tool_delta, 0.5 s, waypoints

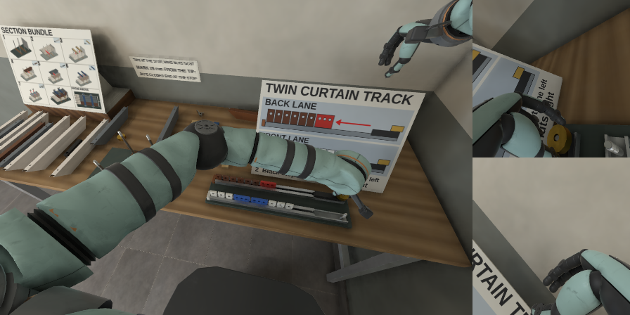R 337 210 424, 2 98 20, 10 -21 97, 26, tips 13 20 105, 18 58 106, 4 59 105. L 300 498 255, -1 100 -1, -83 -1 -55, 8, tips -3 -24 105, 27 -53 106, 6 -37 59. Base. Head 12 46. Camera 549, -2 78 62, 100 2 0

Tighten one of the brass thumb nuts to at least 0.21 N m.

R500500500500500500501t500500500i500500500m500500500 L500500500500500500513t517509500i485490500m500500499 E501500
